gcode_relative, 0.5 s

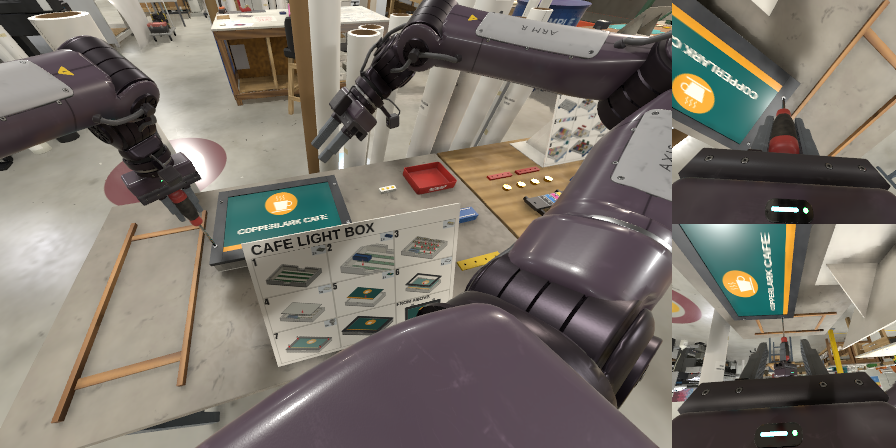R 510 -248 1186, 16 69 -71, -97 23 0, 47. L 592 58 1085, 0 0 -100, -23 97 0, 29. Base. Head -32 50. Camera 120 -43 1462, 54 -34 -77, -53 -85 0

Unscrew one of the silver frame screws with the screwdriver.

T1 G91 G1 X0.4 Y0.0 Z-0.2
T2 G91 G1 X0.4 Y-0.1 Z12.4 A0.0 B0.1 C-0.2 S0.3
